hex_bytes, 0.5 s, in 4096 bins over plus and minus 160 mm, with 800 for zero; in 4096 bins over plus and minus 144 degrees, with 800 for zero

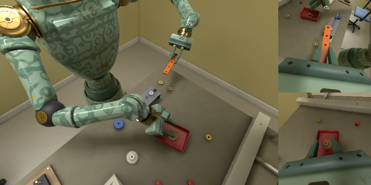R 136 511 175, 76 63 -16, -19 -1 -98, 40. L 176 442 516, -37 65 -67, -87 0 48, 21. Base. Camera 588, 0 82 58, 100 0 0

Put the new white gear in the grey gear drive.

6809DC2FA7F37FD80F9B1800800800800800800DC9800800800
